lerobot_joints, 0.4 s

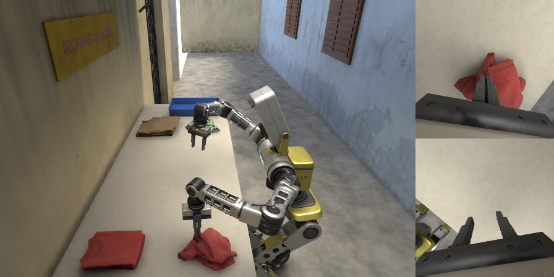R joints 121 30 -88 89 -67 104 1, 433 -116 211, 9 0 -100, 88 -47 8, 50. L joints 113 63 -102 96 -79 97 -55, 443 341 73, 0 1 -100, -100 -4 0, 3. Torso joints 233. Base. Camera 428 1203 923, -3 -89 -45, -100 4 -1
{"right_j1.pos": 121.4, "right_j2.pos": 30.0, "right_j3.pos": -88.5, "right_j4.pos": 89.2, "right_j5.pos": -66.7, "right_j6.pos": 104.4, "right_j7.pos": 0.7, "right_grip.pos": 45, "left_j1.pos": 112.6, "left_j2.pos": 62.9, "left_j3.pos": -101.9, "left_j4.pos": 96.1, "left_j5.pos": -79.2, "left_j6.pos": 97.5, "left_j7.pos": -54.8, "left_grip.pos": 3, "t1.pos": 232.8, "forward.pos": 0.0, "left.pos": 0.0, "turn_left.pos": 0.0}

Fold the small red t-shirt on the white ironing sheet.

{"right_j1.pos": 121.4, "right_j2.pos": 30.0, "right_j3.pos": -88.5, "right_j4.pos": 89.2, "right_j5.pos": -66.7, "right_j6.pos": 104.4, "right_j7.pos": 0.7, "right_grip.pos": 45, "left_j1.pos": 116.8, "left_j2.pos": 60.0, "left_j3.pos": -98.6, "left_j4.pos": 91.7, "left_j5.pos": -76.3, "left_j6.pos": 104.6, "left_j7.pos": -55.2, "left_grip.pos": 5, "t1.pos": 232.8, "forward.pos": 0.0, "left.pos": 0.0, "turn_left.pos": 0.0}
